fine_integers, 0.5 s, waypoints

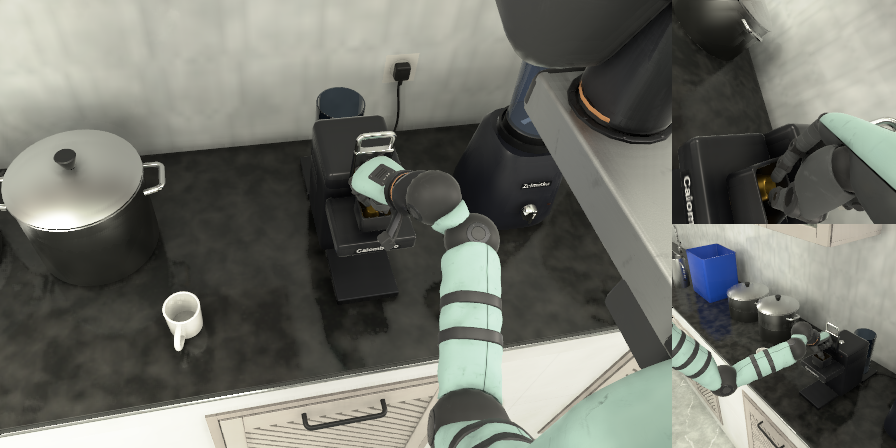R 639 -62 240, 31 -24 -92, 80 59 11, 0, tips 14 35 124, 21 55 125, 5 43 74, -11 40 66, -27 38 59. Camera 27 184 1026, 58 -17 -80, -20 -98 7
63896,-6229,24036,12578,24368,-1037,0,1434,3524,12450,2113,5502,12501,500,4347,7427,-1133,4030,6554,-2703,3752,5948

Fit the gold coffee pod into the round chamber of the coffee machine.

63833,-6231,25713,12579,24417,-1066,0,1605,4517,12122,2056,4546,12159,500,4357,6870,-1139,4040,6045,-2705,3753,5600
